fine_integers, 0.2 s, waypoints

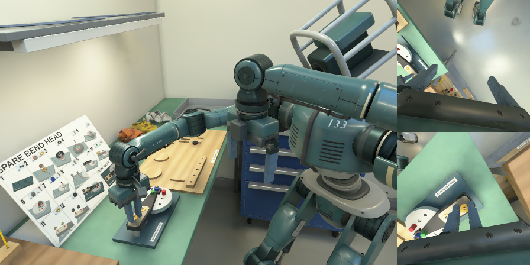R 624 -213 92, 1 1 -100, 95 32 1, 18. L 414 47 327, 0 0 -100, 0 100 0, 110. Base. Camera 779 442 662, -46 -78 -43, -85 53 -4
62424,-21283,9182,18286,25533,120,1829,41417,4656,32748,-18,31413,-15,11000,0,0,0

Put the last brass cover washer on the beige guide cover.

62521,-21254,8850,18282,25524,136,0,41417,4654,32750,-17,31412,-13,11000,-3,-2,0
